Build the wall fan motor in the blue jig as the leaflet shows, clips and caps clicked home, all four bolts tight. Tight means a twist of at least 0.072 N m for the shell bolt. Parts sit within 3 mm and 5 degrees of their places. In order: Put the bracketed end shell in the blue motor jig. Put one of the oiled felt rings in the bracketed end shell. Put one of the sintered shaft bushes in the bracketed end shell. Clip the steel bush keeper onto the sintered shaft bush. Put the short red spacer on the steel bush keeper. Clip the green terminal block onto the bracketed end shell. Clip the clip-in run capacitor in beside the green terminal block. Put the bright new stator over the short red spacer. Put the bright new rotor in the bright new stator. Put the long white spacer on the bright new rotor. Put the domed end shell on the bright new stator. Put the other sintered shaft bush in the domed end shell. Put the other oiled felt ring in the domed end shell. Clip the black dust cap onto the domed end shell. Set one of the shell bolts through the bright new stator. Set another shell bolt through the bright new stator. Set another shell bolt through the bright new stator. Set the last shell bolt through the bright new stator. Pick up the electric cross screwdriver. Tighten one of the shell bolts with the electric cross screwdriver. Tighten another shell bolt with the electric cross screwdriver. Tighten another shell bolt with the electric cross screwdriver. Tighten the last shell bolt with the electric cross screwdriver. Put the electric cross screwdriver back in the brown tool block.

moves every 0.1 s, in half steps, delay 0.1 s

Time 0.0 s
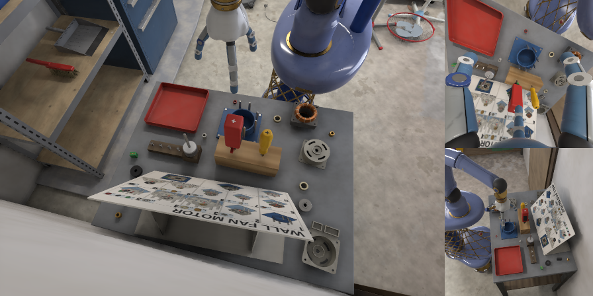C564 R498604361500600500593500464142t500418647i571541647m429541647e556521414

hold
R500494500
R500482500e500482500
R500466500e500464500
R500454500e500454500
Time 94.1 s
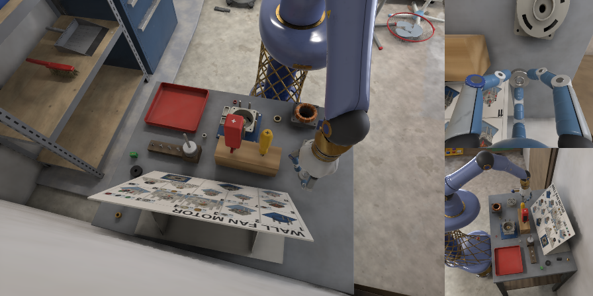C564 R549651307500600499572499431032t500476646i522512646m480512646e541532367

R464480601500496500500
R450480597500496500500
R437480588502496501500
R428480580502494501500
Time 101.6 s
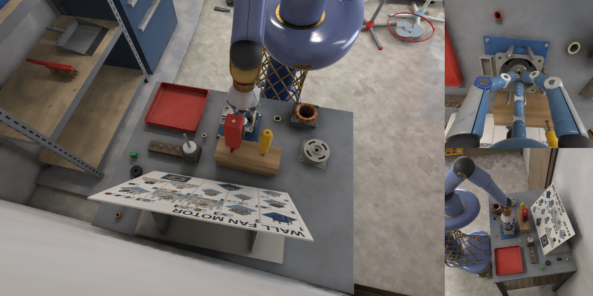C564 R508653354500600501578500437013t500485647i512507646m488507647e518519393

hold
hold
R500482500
R500466500
R499462502
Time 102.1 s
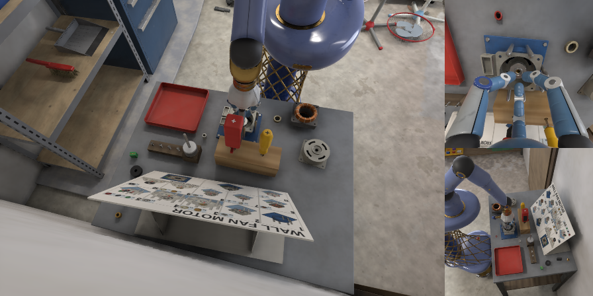C564 R508650354500600501578500437014t500485647i513507646m487508647e518518394

R500470500
R498482499
hold
hold
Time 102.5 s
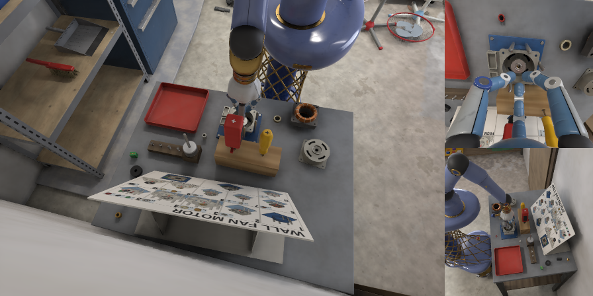C564 R508645354500600501578500437014t500485647i513507646m487508647e520514398

hold
Rt500497501i503502501m497502501
Rt500481505i517510505m483510505
Rt500458506i538522506m462521506
Rt500446500i549528500m451528500
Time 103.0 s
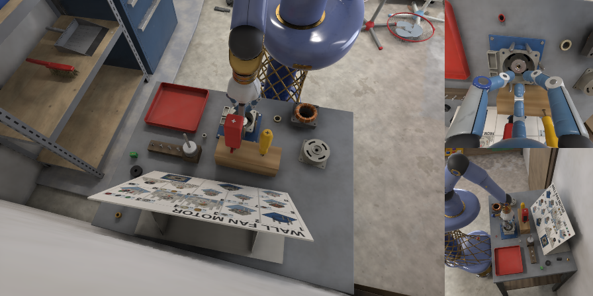C564 R508645354501600501578500437037t500473651i522513650m478513650e520515398

Rt500454495i542524495m458524495
Rt500473493m475514493
hold
Rt500496499
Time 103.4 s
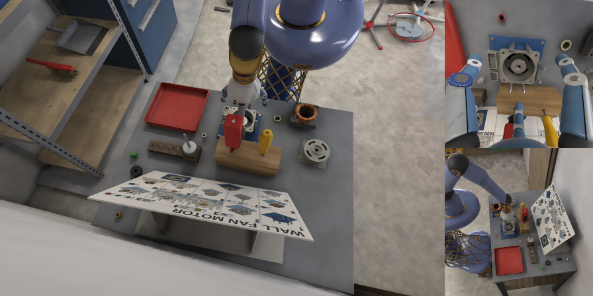C564 R508645354501600501578500437142t500420647i569540648m431540648e520515398

Rt500499500m499501499
hold
hold
R500480500t500507500i495497499m505497500
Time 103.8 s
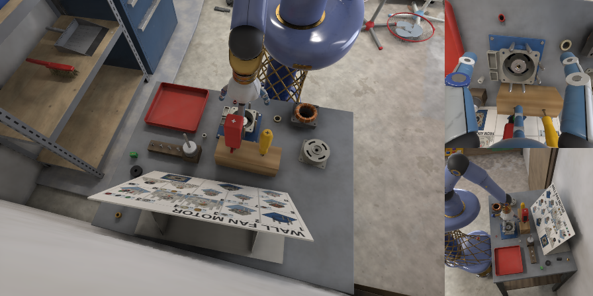C564 R508645354501600501578500437142t500418647i571541647m429541647e520515398

R501456503500502500500t500512500i490494499m510494500
R498434511500506500500t500512500i491495499m510494500
R495424518500514500500t500509500i491495500m510495500
R495432523500524500500t500506500i490494500m510495500
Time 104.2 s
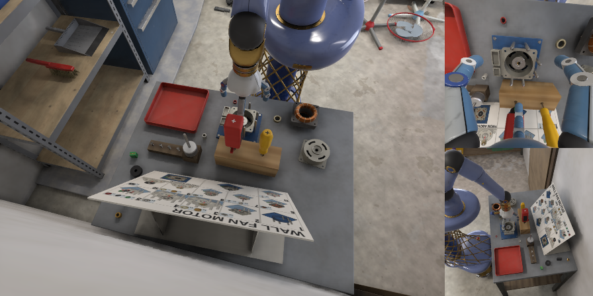C564 R508637355500600501577500436126t500429647i562536647m439535647e524510403

R494448527500532500500t500505500i490494500m510494500
R495462530501538498500t500505500i490494500m509494500
R493468532501538498500t500506500i490494500m510494500
R493474532500538500500t500507500i490494500m510494500
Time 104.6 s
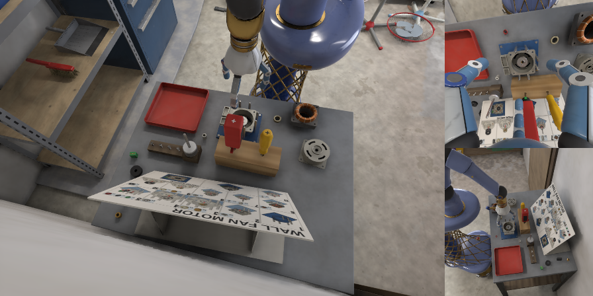C564 R507625360500600501561500421103t500437647i550529647m450529647e531504412

R492480533500538500500t500508499i490494498m510494498
R492484533501536498500t500509500i490494494m510494494
R491488535501536498500t500509500i490494490m510494490
R493496536500538500500t500509500i489494488m511494488
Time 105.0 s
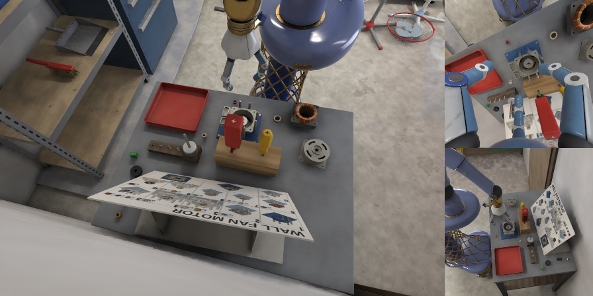C564 R505620367501600500537500407077t500446647i537521644m463521644e537501417

R493504536500538500500t500511495i490494492m510494492
R493516532500536500500t500512491i490495496m509495496
R494526527502536501500t500511488i491495499m508495499
R495534523502538501500t500512490i495497499m505497499
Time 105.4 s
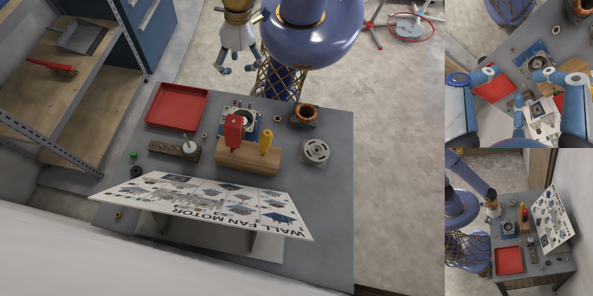C564 R504621375501600500510500401048t500461642i524514633m476514633e539500419

R495540518500538500500t500509495i496497500m505497500
R497552515500536500500t500507498
R498564511500534500500t500505500i498499500m502499500
R497584508500522500500t500505500
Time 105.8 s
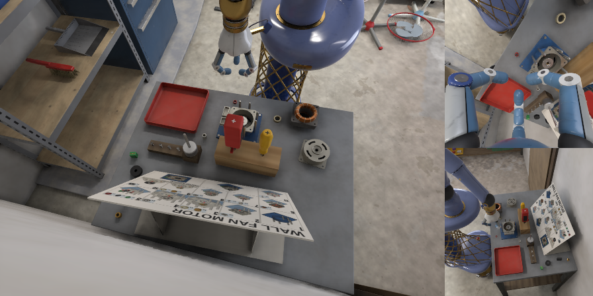C564 R503630379501600500483500401030t500473633i518510633m482510633e534502416

R498600506t500503500
R499606502t500503499i497498498m504498498
R500602500t500502500i499500500m500500499
R500582500t500502499i498499499m502499499
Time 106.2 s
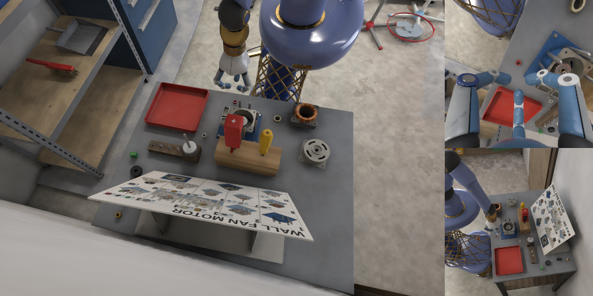C564 R503650380501600501473501404025t500478633i517510632m483509633e521511404

R500560500t500501501i501501501m498501501
R500536500
R500520500
hold
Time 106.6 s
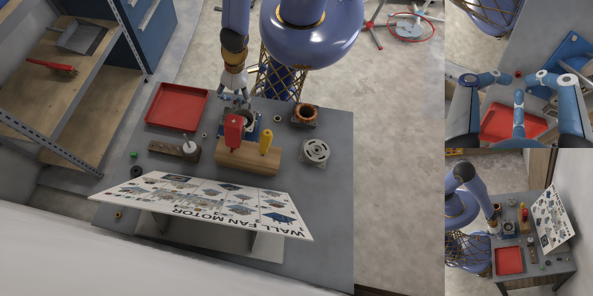C564 R503664380501600501473501404023t500480633i516510632m483510632e513521394

R500502500t500500499
hold
hold
hold
R500512500
